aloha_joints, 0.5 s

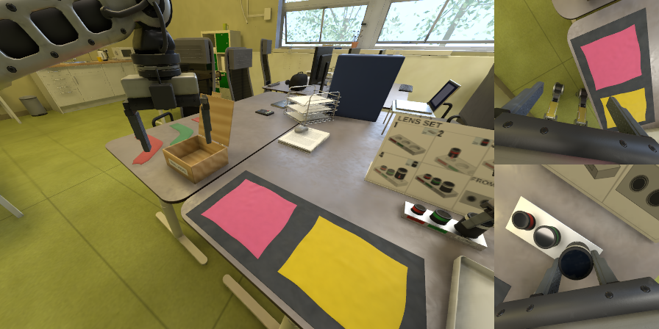R joints 58 94 -92 42 128 -62 -51, 226 -768 68, 20 -4 -98, -17 -98 0, 49. L joints 108 11 -81 72 -76 107 -115, 466 22 337, 0 0 -100, 0 -100 0, 110. Torso joints 338. Base. Camera 124 -25 498, 78 -23 -58, -28 -96 0
[1.884, 0.197, -1.409, 1.262, -1.335, 1.870, -2.014, 1.00, 1.013, 1.638, -1.601, 0.728, 2.226, -1.085, -0.892, 0.45, 0.338, 0.000, 0.000, 0.000]

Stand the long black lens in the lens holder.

[1.884, 0.197, -1.409, 1.263, -1.335, 1.869, -2.014, 1.00, 0.994, 1.618, -1.630, 0.708, 2.274, -1.062, -0.914, 0.36, 0.338, 0.000, 0.000, 0.000]
